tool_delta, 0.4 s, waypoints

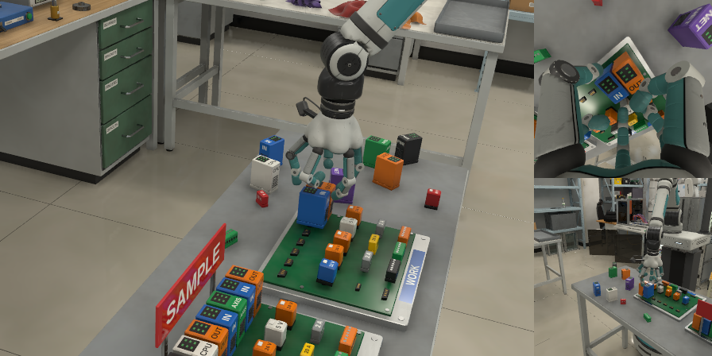R 160 593 1142, 1 100 3, 93 0 -36, 57, tips 0 -57 146, 26 -9 109, 15 21 146, -15 22 146, -25 -8 108. Base. Camera 685, 4 46 89, 100 -8 0

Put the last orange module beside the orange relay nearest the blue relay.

R585532475499501508499t500500500i500500500m500500500r500500500l500500501
